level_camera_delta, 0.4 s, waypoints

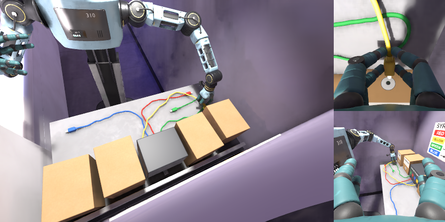R -426 382 412, 97 7 25, 24 2 -97, 112, tips 19 -66 131, 19 66 131, -19 66 131, -19 -66 131. L 348 780 554, 5 99 -11, 91 0 41, 4, tips 19 9 132, 19 -11 132, -19 -15 130, -19 16 130. Base. Camera 1689, 12 85 52, 99 -13 0

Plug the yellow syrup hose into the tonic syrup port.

R500500500500500500500 L508502476503503501496t499463472i500548453m500547460r500453461 B500500500
